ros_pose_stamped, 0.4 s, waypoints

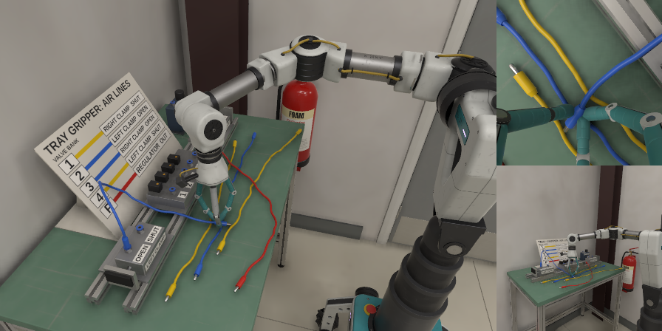R 580 109 20, -9 4 -100, 35 -93 -7, 6, tips 0 -12 198, 7 7 198, -1 7 196. Camera 330 738 740, 21 -76 -62, -96 -27 1
pose: {position: {x: 0.5803, y: 0.1088, z: 0.0199}, orientation: {x: -0.982, y: -0.182, z: 0.040, w: 0.029}}
gripper: {position: 0.0064}
thumb: {thumb_x: 0.0000, thumb_y: -0.0125, thumb_z: 0.1984}
index: {index_x: 0.0065, index_y: 0.0069, index_z: 0.1982}
middle: {middle_x: -0.0014, middle_y: 0.0067, middle_z: 0.1961}

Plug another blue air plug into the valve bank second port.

pose: {position: {x: 0.5849, y: 0.1064, z: 0.0399}, orientation: {x: -0.984, y: -0.174, z: 0.005, w: 0.024}}
gripper: {position: 0.0167}
thumb: {thumb_x: 0.0000, thumb_y: 0.0093, thumb_z: 0.1902}
index: {index_x: -0.0118, index_y: -0.0134, index_z: 0.1869}
middle: {middle_x: 0.0148, middle_y: -0.0081, middle_z: 0.1863}
